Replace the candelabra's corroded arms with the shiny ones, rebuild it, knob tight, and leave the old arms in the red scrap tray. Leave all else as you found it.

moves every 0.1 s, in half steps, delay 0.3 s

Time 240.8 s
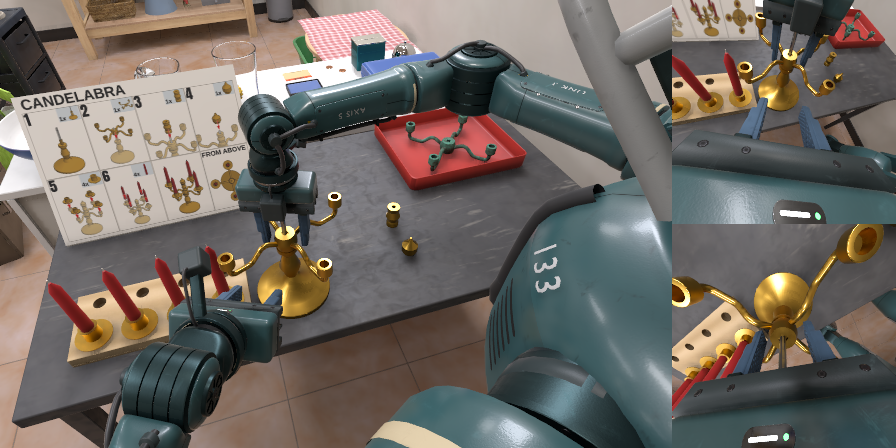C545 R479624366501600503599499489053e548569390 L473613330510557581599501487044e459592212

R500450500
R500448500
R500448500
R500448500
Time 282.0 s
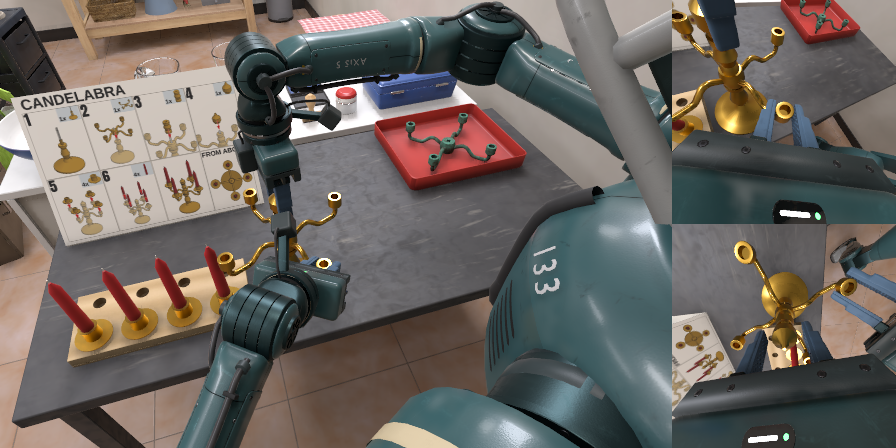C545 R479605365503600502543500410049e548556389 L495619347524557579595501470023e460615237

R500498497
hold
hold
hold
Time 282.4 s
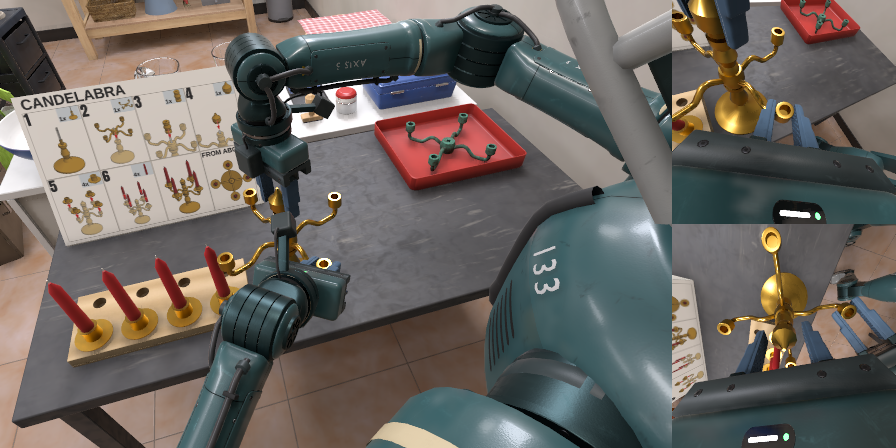C545 R479605365503600502569499428049e548557389 L495619347524557579595501470023e460615237

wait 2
R500500500500500500495
hold
R500500500500500500495
hold
R500500500500500500495
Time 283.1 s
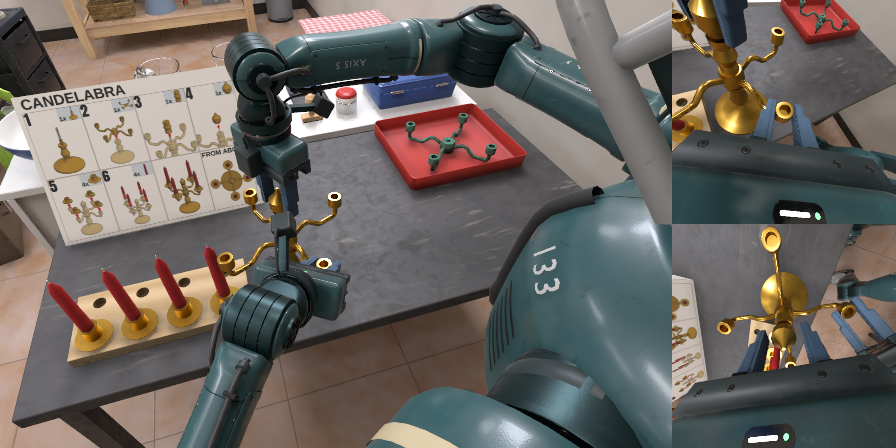C545 R479605365503600502569499428045e548557389 L495619347524557579595501470023e460615237

hold
R500500500500500500495
hold
R500500500500500500495
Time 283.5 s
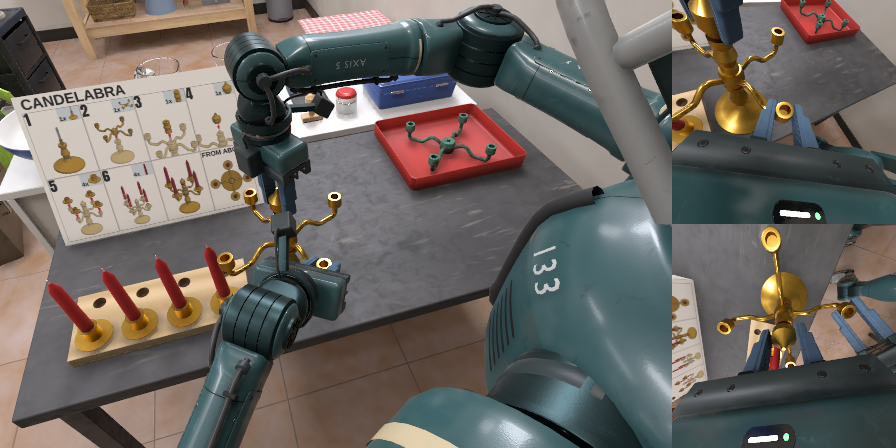C545 R479605365503600502569499428035e548557389 L495619347524557579595501470023e460615237

hold
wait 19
R500500500500510500500
R500500500500540500500
R500500500502566501500
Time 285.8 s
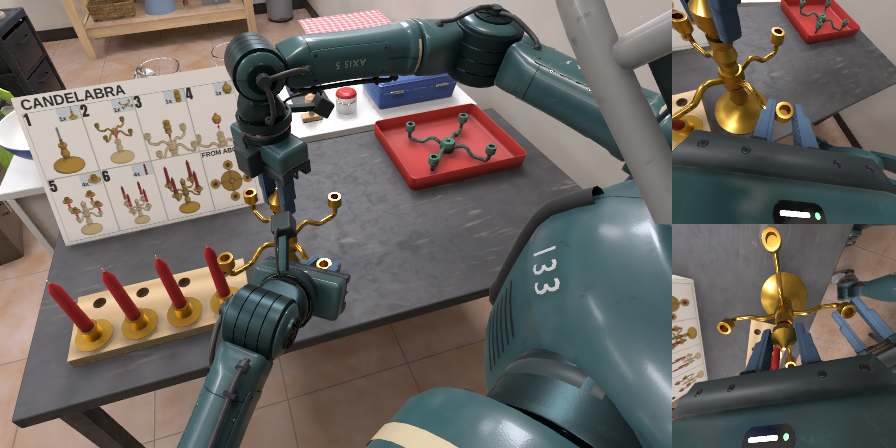C545 R479605365503600502569499428032e548557389 L495619347524557579595501470023e460615237

R500500500502576501500
R500500500500578500500
R500500500500580500500
R500500500502578501500
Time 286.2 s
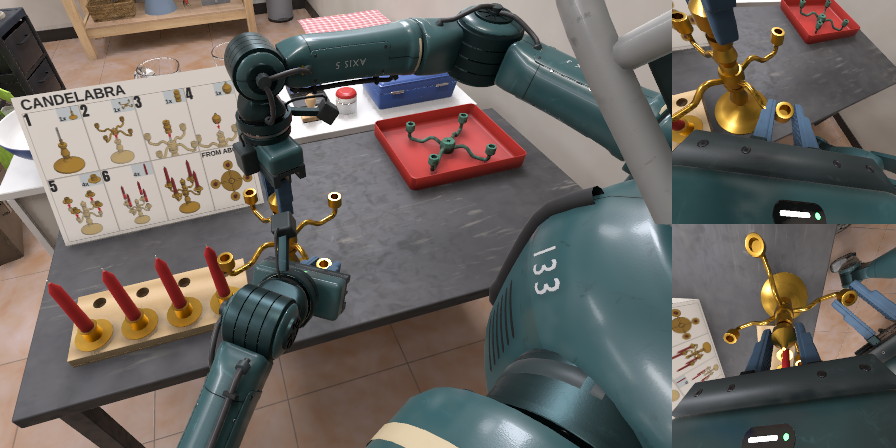C545 R479605365503600501546500411032e548556389 L495619347524557579595501470023e460615237

R500500500502578501500
R500500500500578500500
R500500500500578500500
R500500500500578500500
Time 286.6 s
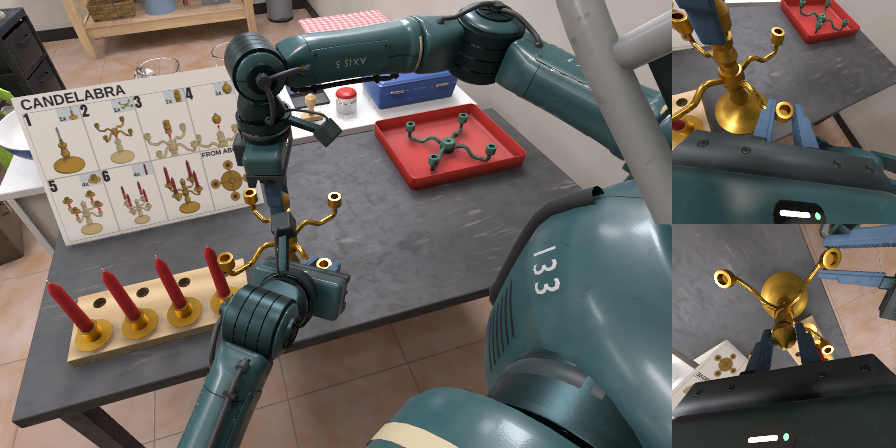C545 R478605364503600500489500401032e548555389 L495619347524557579595501470023e460615237

R500500500500580500500
R500500500500580500500
R500500500500578500500
R500500500500578500500
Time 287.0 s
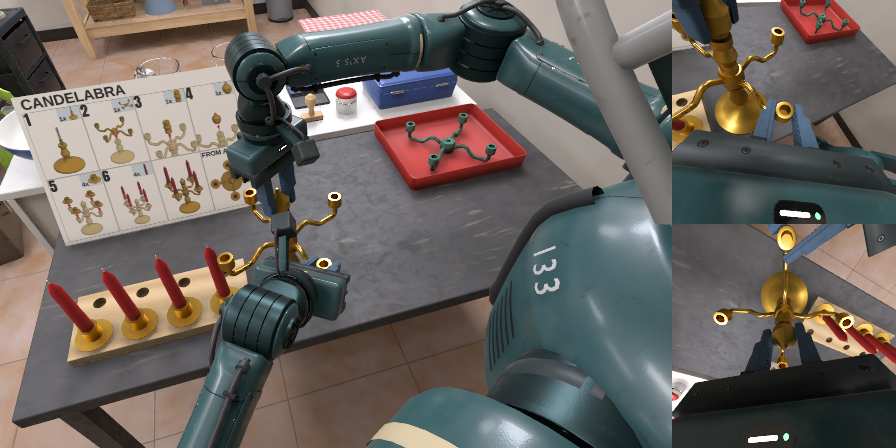C545 R477605364502600498435500424032e549555389 L495619347524557579595501470023e460615238

R500500500500578500500
R500500500500578500500
R500500500500578500500
R500500500502578501500
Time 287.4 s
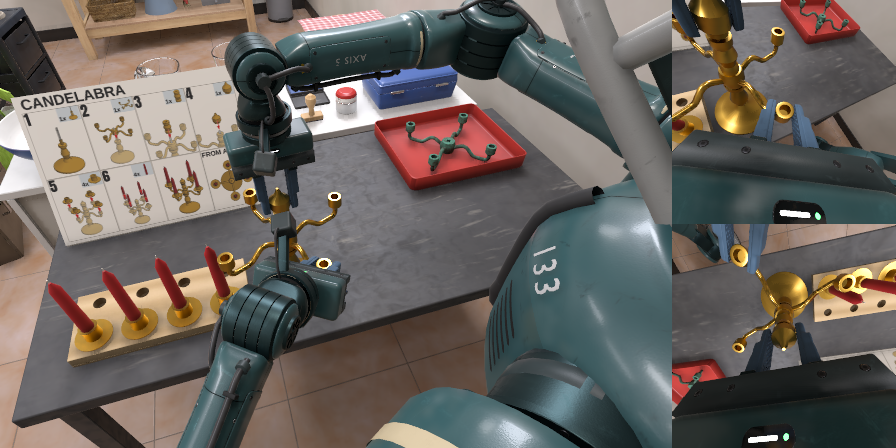C545 R477605364501600497403500475032e549553388 L495619347524557579595501470023e460615238

R500500500502578501500
R500500500500578500500
R500500500500568500500
R500500500500540500500
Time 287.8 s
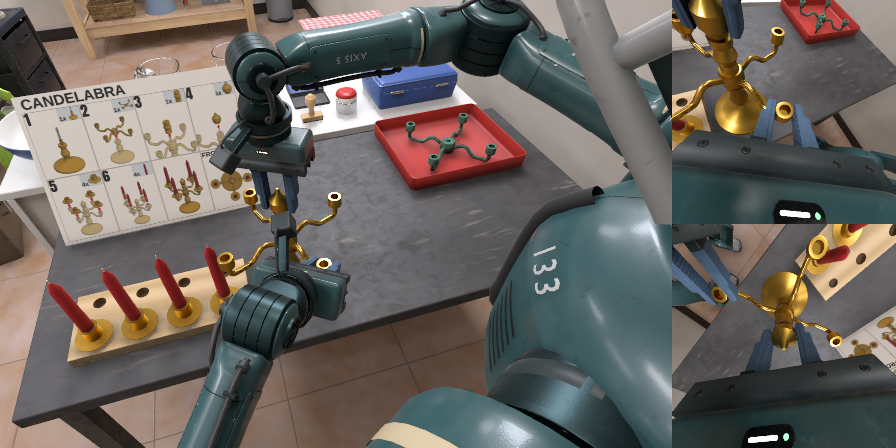C545 R476605365499600498406500533032e549552388 L495619347524557579595501470023e460615238

hold
hold
R500500500500500500517
hold
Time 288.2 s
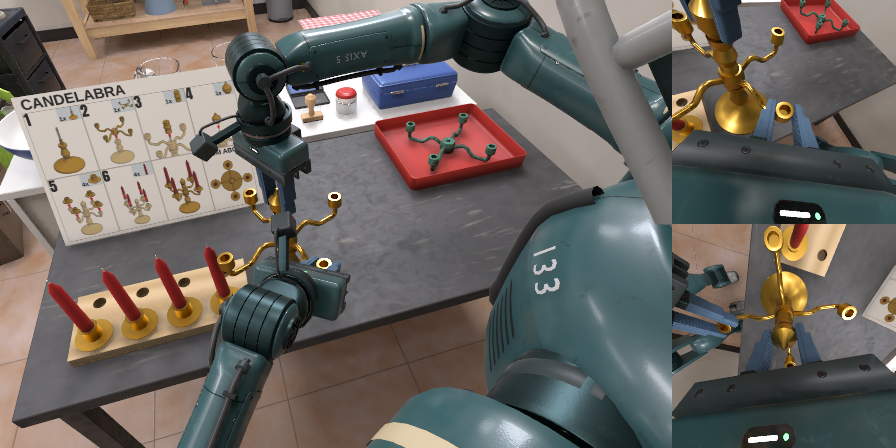C545 R476605365498600499431500572032e549551388 L495619347524557579595501470023e460615238

hold
hold
hold
hold
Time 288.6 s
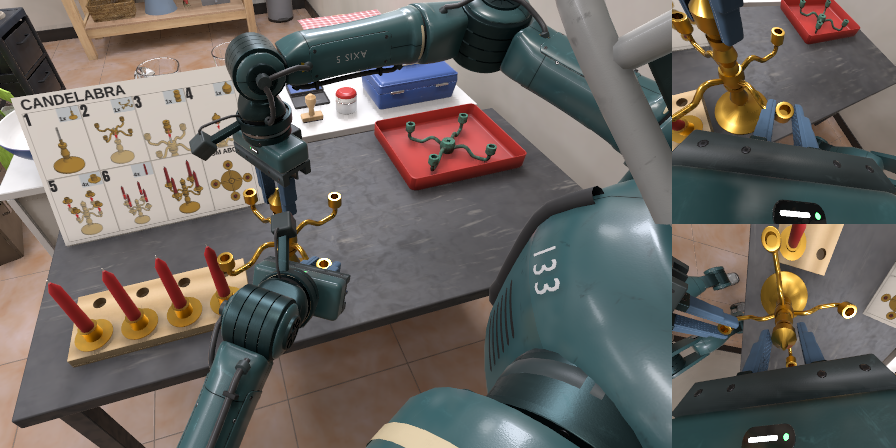C545 R476605365498600499431500573041e549551388 L495619347524557579595501470023e460615238

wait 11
R500500500500492500500
R500500500500470500500
R500500500500448500500
R500500500500440500500
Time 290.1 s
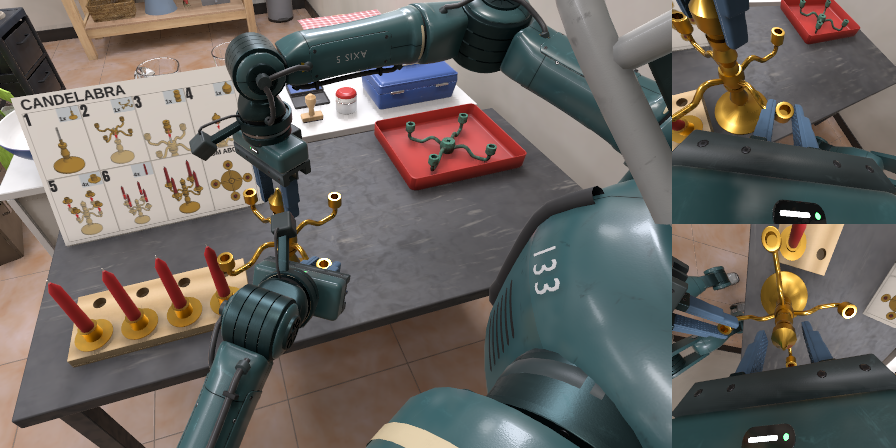C545 R476605365498600499431500572049e549551388 L495619347524557579595501470023e460615238

R500500500500440500500
R500500500500440500500
R500500500500438500500
R500500500500438500500
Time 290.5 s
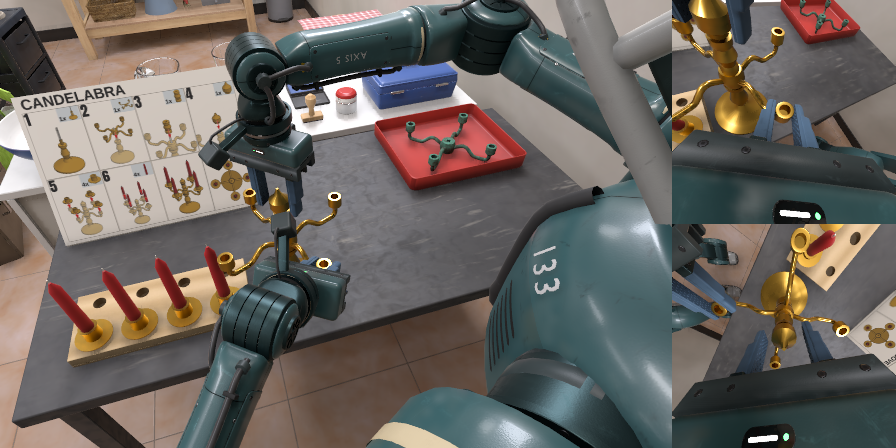C545 R476605365499600498409500541049e549552388 L495619347524557579595501470023e460615238

R500500500500440500500
R502500501500440500500
R502500501501440498500
R500502500501440498500
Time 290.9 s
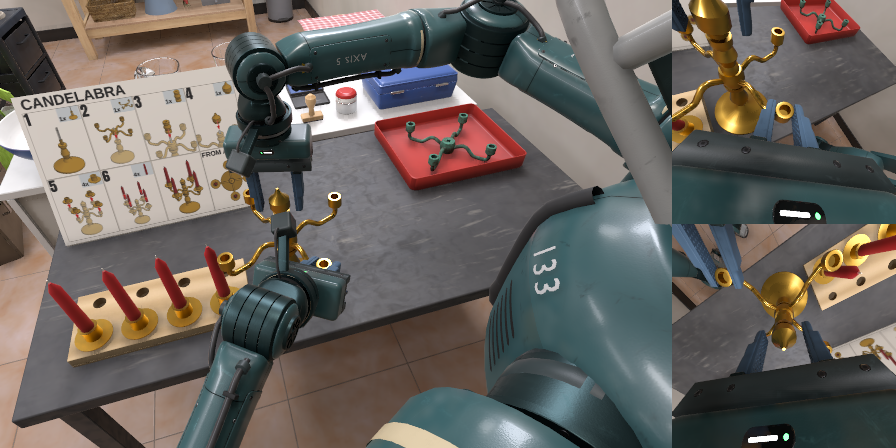C545 R477605364500600497400500496049e549553388 L495619347524557579595501470023e460615237

R498502499500440500500
R500500500500440500500
R500498500500438500500
R500500500498438499500
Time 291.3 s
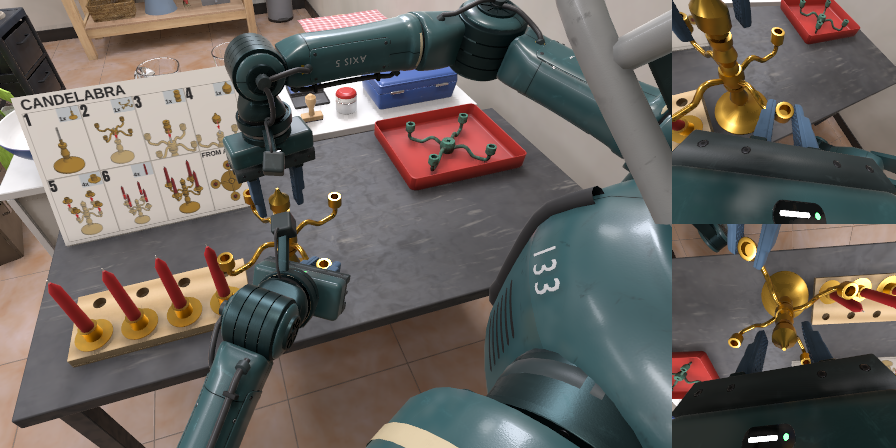C545 R477606364502600498413501452049e549554388 L495619347524557579595501470023e460615237

R500500500498440499500
R500500500500440500500
R500500500500440500500
R500500500500440500500
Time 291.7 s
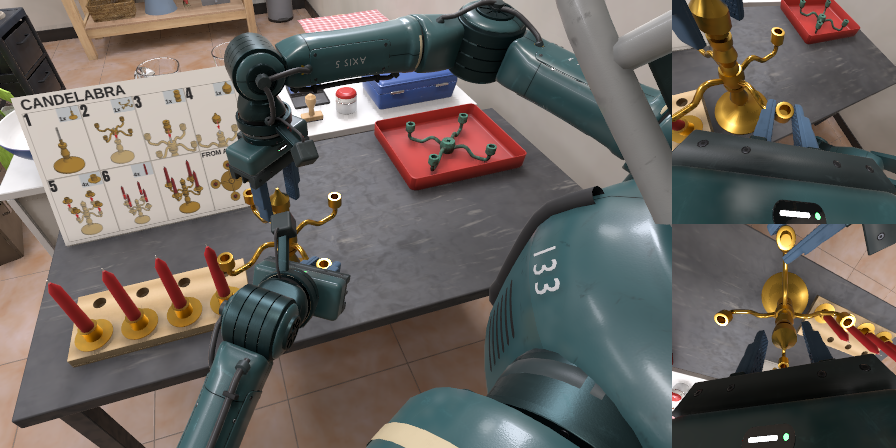C545 R478605364503600498444500417049e548555389 L495619347524557579595501470023e460615237

R500500500500440500500
R500500500500440500500
R499500502500440500500
R497500500500438500500
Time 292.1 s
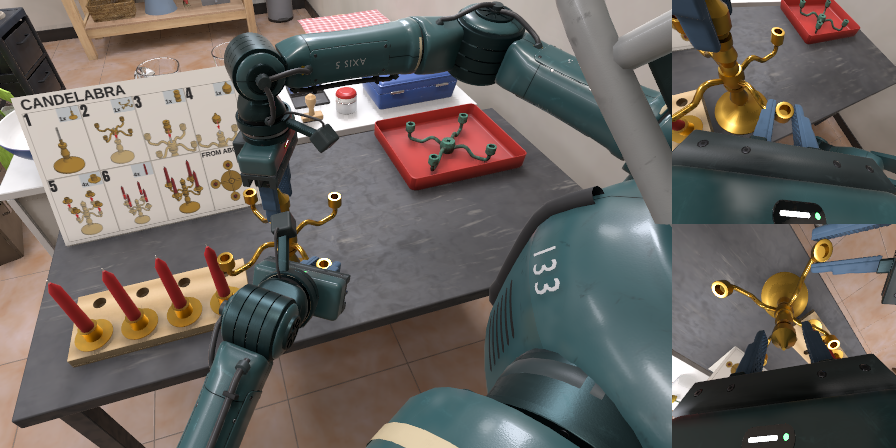C545 R478605364503600500487500401049e548556389 L495619347524557579595501470023e460615237

R498500499500438500500
R501500498500440500500
R502500501498440499500
R500500500498448499500
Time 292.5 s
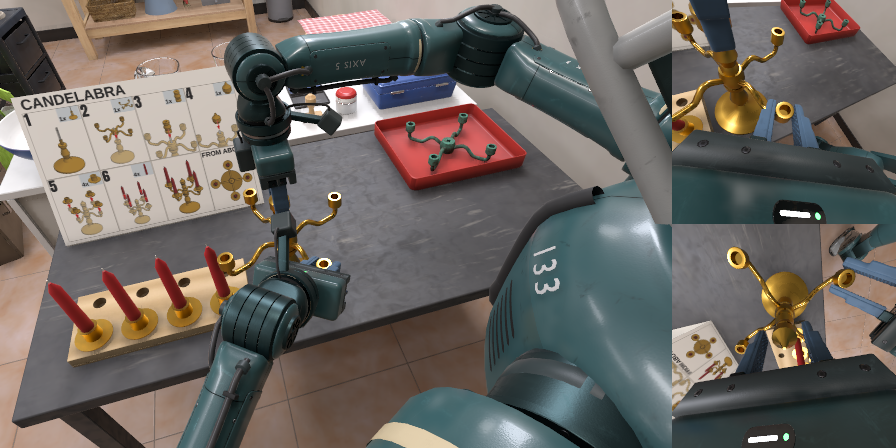C545 R478605365503600501527500404049e548557389 L495619347524557579595501470023e460615237

R500500500500470500500
R500500500
hold
hold
